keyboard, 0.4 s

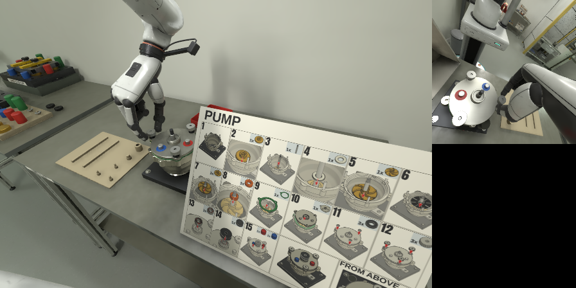R -203 319 464, 0 100 0, -62 0 -78, 13, tips 21 42 176, 22 90 178, 9 64 89, -14 61 79, -31 59 72. Camera 1321, -3 63 78, 100 5 0

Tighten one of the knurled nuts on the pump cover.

> z5 thumb -1 -3 0 index -1 5 0 middle 0 -4 10 ring 0 -3 7 little 1 -4 7
